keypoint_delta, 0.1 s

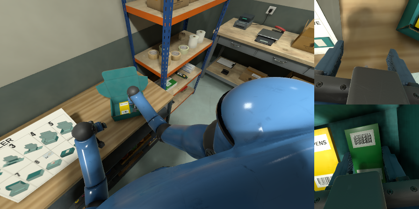R -165 747 539, -8 96 25, 96 1 27, 57. L -353 638 282, -25 88 41, 86 1 51, 84. Base. Camera 768, 0 81 59, 100 0 0

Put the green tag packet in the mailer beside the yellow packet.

R500504500491501495512500502 L500501501500500500500500500 B500500500
